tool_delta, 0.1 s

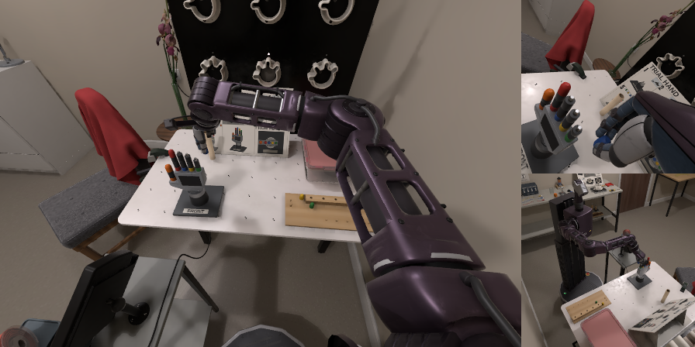R -165 346 439, -7 100 -4, -40 1 91, 8, tips 13 27 105, 20 45 105, 5 51 105, -8 35 49, -19 34 44. Base. Head -14 46. Camera 613, 0 72 70, 100 0 0

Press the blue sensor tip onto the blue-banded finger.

R546523493498500516492t501507498i499496498m500497499r500500500l500500500 B500500500
